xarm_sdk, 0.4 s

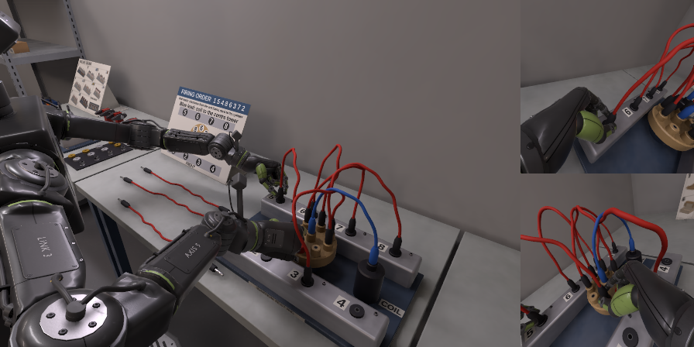R 493 -358 126, 64 48 -60, 61 -79 2, 4, tips 16 34 124, 15 61 125, 7 45 62, -10 44 56, -22 42 51. L 589 -185 101, -8 -78 -62, -99 12 -3, 4, tips 17 -34 124, 16 -61 124, 7 -45 63, -10 -43 56, -22 -42 51. Base. Camera 127 -779 602, 48 72 -50, 83 -56 -2
right.set_servo_cartesian([492.6, -358.2, 125.6, 177.8, -53.2, 39.5])
right.set_gripper_position(40)
right.move_thumb(16.4, 33.7, 123.9)
right.move_index(15.5, 60.9, 125.2)
right.move_middle(6.5, 45.5, 62.2)
right.move_ring(-10.5, 43.6, 56.1)
right.move_little(-21.9, 41.9, 50.6)
left.set_servo_cartesian([588.6, -184.7, 100.7, -177.3, -51.7, -99.0])
left.set_gripper_position(34)
left.move_thumb(16.9, -34.2, 123.8)
left.move_index(15.8, -61.3, 124.4)
left.move_middle(6.8, -44.8, 62.7)
left.move_ring(-10.0, -43.2, 55.8)
left.move_little(-21.7, -41.5, 50.9)
base.move(0.0, 0.0, 0.0)

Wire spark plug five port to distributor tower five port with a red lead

right.set_servo_cartesian([492.7, -358.6, 123.3, 178.1, -53.0, 39.2])
right.set_gripper_position(126)
right.move_thumb(15.1, 25.7, 124.0)
right.move_index(14.6, 66.1, 125.1)
right.move_middle(6.5, 42.5, 68.2)
right.move_ring(-10.5, 42.6, 59.1)
right.move_little(-21.9, 40.9, 53.6)
left.set_servo_cartesian([587.2, -186.9, 100.9, -177.4, -51.8, -99.1])
left.set_gripper_position(87)
left.move_thumb(16.9, -30.2, 123.8)
left.move_index(15.8, -65.3, 124.4)
left.move_middle(6.8, -44.8, 62.8)
left.move_ring(-10.1, -43.4, 55.6)
left.move_little(-21.3, -41.5, 51.1)
